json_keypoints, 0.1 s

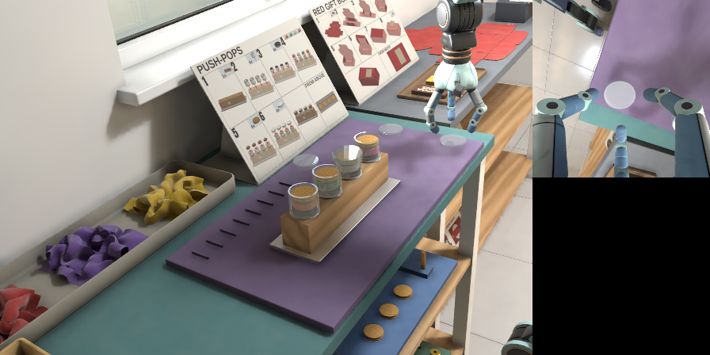R 319 -227 70, 0 0 -100, 100 -10 0, 71, tips 0 -44 146, 38 22 146, -38 22 146. Base. Camera -99 985 651, 55 -68 -48, -81 -58 -10
{"arm": {"points": [319.0, -227.0, 189.7, 273.7, -222.5, 69.6, 364.6, -231.5, 69.7], "thumb": [0.0, -43.5, 146.1], "index": [37.6, 22.1, 146.2], "middle": [-38.0, 21.9, 146.4]}, "base": [0.0, 0.0, 0.000]}

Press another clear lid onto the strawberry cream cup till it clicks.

{"arm": {"points": [319.3, -226.7, 189.6, 274.1, -222.4, 69.5, 364.8, -231.5, 69.6], "thumb": [0.0, -44.0, 146.1], "index": [38.3, 22.3, 146.3], "middle": [-37.5, 21.7, 146.3]}}
